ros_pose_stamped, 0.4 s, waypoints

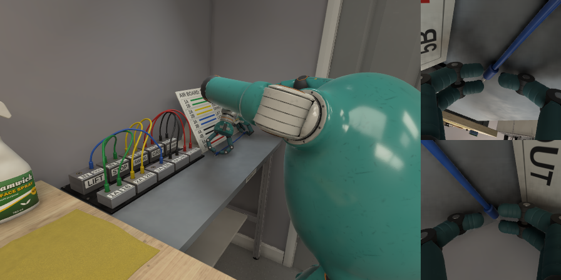R 694 -232 861, 29 -43 -86, 96 14 25, 16, tips 0 -17 130, 12 16 130, -12 16 131. L 512 89 860, -22 45 -87, -60 -76 -24, 16, tips 0 17 130, 12 -16 131, -12 -16 131. Base. Camera -286 654 1262, 79 -52 -33, -54 -84 3
right_pose: {position: {x: 0.6936, y: -0.2323, z: 0.8612}, orientation: {x: 0.651, y: 0.710, z: -0.062, w: 0.261}}
right_gripper: {position: 0.0159}
right_thumb: {thumb_x: 0.0000, thumb_y: -0.0168, thumb_z: 0.1297}
right_index: {index_x: 0.0115, index_y: 0.0161, index_z: 0.1305}
right_middle: {middle_x: -0.0115, middle_y: 0.0163, middle_z: 0.1308}
left_pose: {position: {x: 0.5119, y: 0.0894, z: 0.8597}, orientation: {x: -0.922, y: 0.288, z: 0.179, w: 0.188}}
left_gripper: {position: 0.0163}
left_thumb: {thumb_x: 0.0000, thumb_y: 0.0174, thumb_z: 0.1299}
left_index: {index_x: 0.0115, index_y: -0.0165, index_z: 0.1308}
left_middle: {middle_x: -0.0115, middle_y: -0.0156, middle_z: 0.1306}
base: {forward: 0.0000, left: 0.0000, turn_left: 0.000}

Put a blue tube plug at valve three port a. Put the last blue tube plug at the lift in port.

right_pose: {position: {x: 0.6936, y: -0.2323, z: 0.8562}, orientation: {x: 0.651, y: 0.710, z: -0.061, w: 0.261}}
right_index: {index_x: 0.0115, index_y: 0.0158, index_z: 0.1304}
right_middle: {middle_x: -0.0115, middle_y: 0.0162, middle_z: 0.1308}
left_pose: {position: {x: 0.5120, y: 0.0895, z: 0.8559}, orientation: {x: -0.922, y: 0.289, z: 0.179, w: 0.188}}
left_gripper: {position: 0.0161}
left_index: {index_x: 0.0115, index_y: -0.0164, index_z: 0.1308}
left_middle: {middle_x: -0.0115, middle_y: -0.0157, middle_z: 0.1307}
base: {forward: 0.0001, left: 0.0000, turn_left: 0.000}
